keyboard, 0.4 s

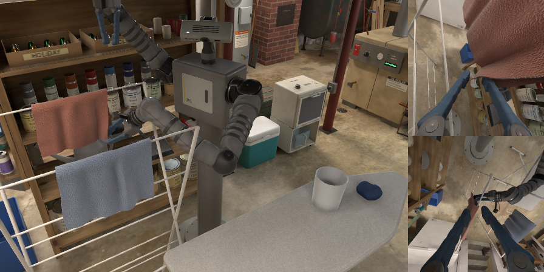R -356 367 1272, -1 99 -15, 89 -6 -45, 28. L -390 728 1160, -77 61 20, -16 -48 87, 32. Camera 1832, 0 53 85, 100 0 0

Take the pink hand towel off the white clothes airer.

L> x31
